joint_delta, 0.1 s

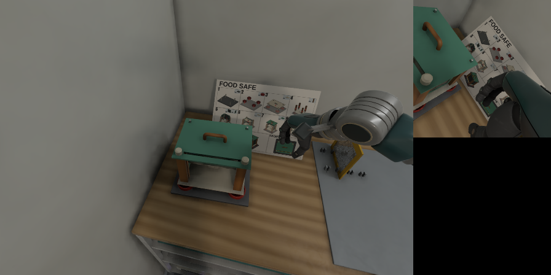R joints 38 76 -33 128 64 -70 35, 468 -251 300, 0 0 -100, 98 20 0, 35, tips 15 22 124, 24 72 125, 6 72 125, -10 41 66, -21 39 60. Torso joints 847. Base. Head -2 48. Camera 131 -9 717, 67 -2 -74, -4 -100 0

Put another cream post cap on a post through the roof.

R492512503501499507510499t500500500i500500500m500499500r500500500l499500500 B500500500
